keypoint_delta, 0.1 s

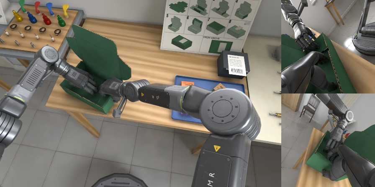R -144 675 333, -17 98 10, -85 -20 49, 37, tips 15 21 124, 21 73 125, 4 73 126, -12 73 122, -28 75 110. L -276 711 392, 5 100 8, -91 1 41, 79, tips 15 1 124, 21 -94 125, 4 -94 125, -13 -94 121, -28 -95 107. Base. Camera 1528, -1 89 46, 100 1 0

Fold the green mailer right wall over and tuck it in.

R489511506516498491523509487t500500500i499499500m500499499r500500500l500500500 L498507500506501496498500500t500499500i500499500m500500500r500500500l500500500 B500500500
